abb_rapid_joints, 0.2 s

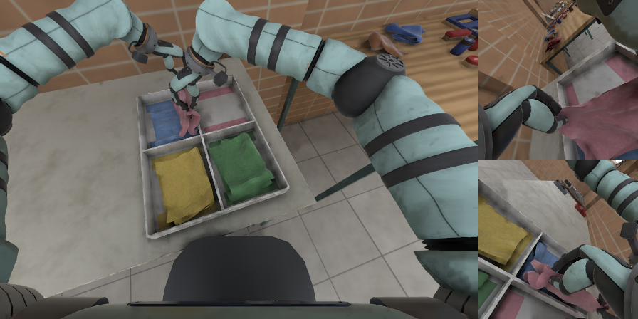R joints 102 20 -68 65 128 -74 -15, 536 140 114, 0 0 -100, -10 99 0, 2, tips 13 35 102, 19 48 104, 4 50 105. L joints 89 59 -64 74 119 -68 1, 662 186 115, -1 1 -100, -64 77 1, 0, tips 14 -36 103, 15 -49 105, 4 -48 104. Torso joints 158. Base. Head 0 49. Camera 193 2 450, 46 0 -89, 0 -100 0
T_ROB_R: MoveAbsJ [102.0,20.4,-68.3,64.5,127.5,-73.7,-15.0], vmax, fine, tool0;
T_ROB_R: g_MoveTo 1.5;
T_ROB_R: Set_thumb [13.1,34.7,102.3];
T_ROB_R: Set_index [19.3,47.8,104.3];
T_ROB_R: Set_middle [4.2,49.7,104.7];
T_ROB_L: MoveAbsJ [89.2,58.9,-64.1,74.5,118.6,-68.4,0.6], vmax, fine, tool0;
T_ROB_L: g_MoveTo 0.2;
T_ROB_L: Set_thumb [13.6,-35.6,103.0];
T_ROB_L: Set_index [15.4,-48.7,104.6];
T_ROB_L: Set_middle [3.7,-48.1,104.0];
Set_torso [158.4];
Set_base [0.0,0.0,0.0];
Set_head [0.0,48.7];

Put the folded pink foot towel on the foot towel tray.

T_ROB_R: MoveAbsJ [100.1,22.9,-67.7,66.7,127.5,-72.5,-16.7], vmax, fine, tool0;
T_ROB_R: g_MoveTo 0.0;
T_ROB_R: Set_thumb [15.7,52.1,94.2];
T_ROB_R: Set_index [17.2,34.9,98.5];
T_ROB_R: Set_middle [3.8,43.1,101.5];
T_ROB_L: MoveAbsJ [89.9,56.4,-64.7,72.7,117.3,-68.2,1.3], vmax, fine, tool0;
T_ROB_L: g_MoveTo 0.1;
T_ROB_L: Set_thumb [15.5,-54.8,93.7];
T_ROB_L: Set_index [16.3,-34.1,98.5];
T_ROB_L: Set_middle [4.0,-44.1,101.9];
